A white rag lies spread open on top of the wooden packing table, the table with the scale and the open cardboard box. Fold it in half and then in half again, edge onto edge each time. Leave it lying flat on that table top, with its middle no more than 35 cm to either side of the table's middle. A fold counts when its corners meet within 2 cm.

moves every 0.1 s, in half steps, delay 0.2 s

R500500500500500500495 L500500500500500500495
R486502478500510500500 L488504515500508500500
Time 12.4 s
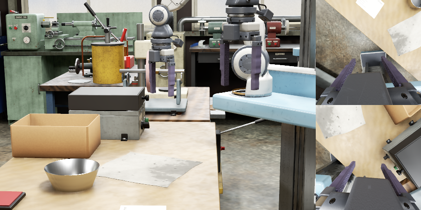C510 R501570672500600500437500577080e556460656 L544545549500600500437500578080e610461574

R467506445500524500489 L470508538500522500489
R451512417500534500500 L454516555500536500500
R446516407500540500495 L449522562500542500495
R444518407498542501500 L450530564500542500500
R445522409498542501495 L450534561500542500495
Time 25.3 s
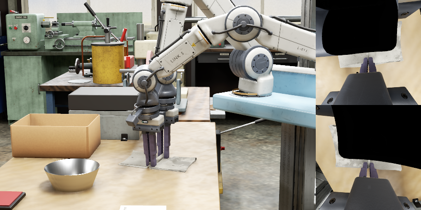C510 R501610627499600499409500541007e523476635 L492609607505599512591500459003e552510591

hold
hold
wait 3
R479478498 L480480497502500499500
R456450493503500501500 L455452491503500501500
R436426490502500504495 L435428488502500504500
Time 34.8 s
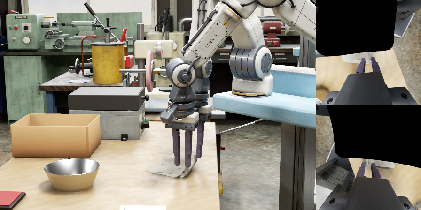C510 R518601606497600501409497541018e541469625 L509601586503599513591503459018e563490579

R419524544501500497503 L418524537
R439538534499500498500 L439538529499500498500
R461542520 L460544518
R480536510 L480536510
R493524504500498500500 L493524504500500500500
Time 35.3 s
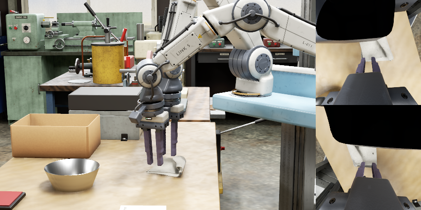C510 R503606614500600500409500542021e528474629 L493606593506599513591500459018e553506583

R498512501500498500497 L498512501
R500504500500500500500
hold
R500500500
hold
hold
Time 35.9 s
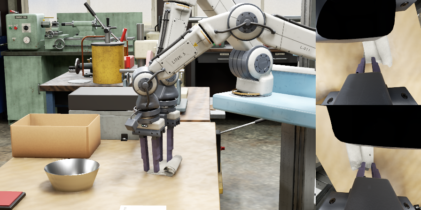C510 R502609615500600500409500541018e525477628 L492609594506599513591500459018e552509583

R500500500500500500503
hold
hold
R500500500500500500497
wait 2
R500500500500500500508
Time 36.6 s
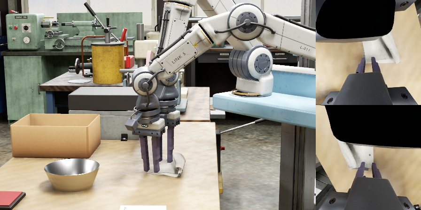C510 R502609615500600500409500541021e525477628 L492609594506599513591500459018e552509583

R500498500 L500498500
R500484500 L500484500
R501462502 L500464500
R506430508 L499430498
R510404515500500500540 L499402494500500500540
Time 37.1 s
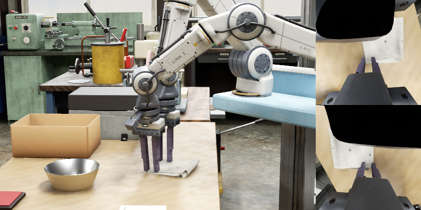C510 R502607615500600500409500541019e527475629 L492607594506599513591500459018e553507583

R523392531500500500540 L499390485500500500540
R533396546500500500521 L502394477500500500540
R543408563 L501408470500500500516
R546422568 L502422470
R535450552 L502450477
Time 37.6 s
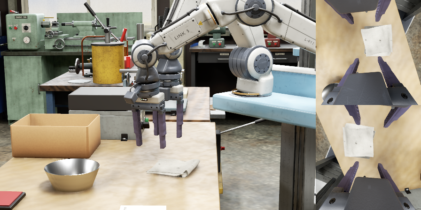C510 R506587621499600499409500541069e548463642 L492587591505599513591500459058e558497581

hold
hold
R501500502 L500500500
hold
hold
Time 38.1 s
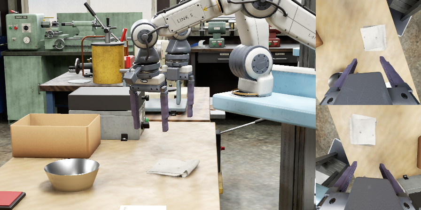C510 R511578629500600499409500541070e558460648 L492578587505599513591500459070e559495580

hold
hold
hold
hold
hold
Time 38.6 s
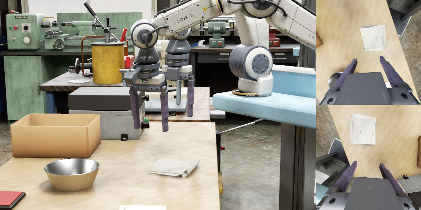C510 R511578629500600500409500541070e558460648 L492578587505599513591500459070e559495580

hold
hold
hold
hold
hold
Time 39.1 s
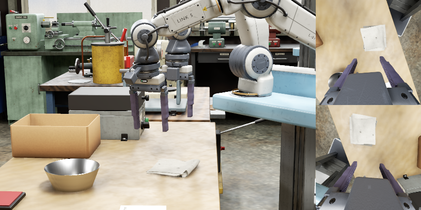C510 R511578629500600500409500541070e558460648 L492578587505599513591500459070e559495580

done
